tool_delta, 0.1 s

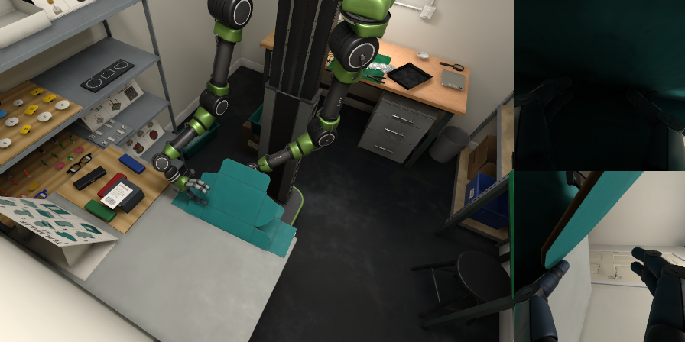R -159 1055 637, 88 12 -45, 14 -99 2, 90, tips 0 -53 146, 12 54 146, -12 54 146. L -6 1158 574, -50 59 -64, 82 9 -56, 78, tips 0 48 146, 12 -47 146, -12 -47 147. Base. Camera 1979, 5 80 60, 100 -6 0

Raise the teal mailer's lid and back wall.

R466520480493501505509t500493499i500503500m500503500 L509500511504510495486t500496502i500500500m500500500 B500500500
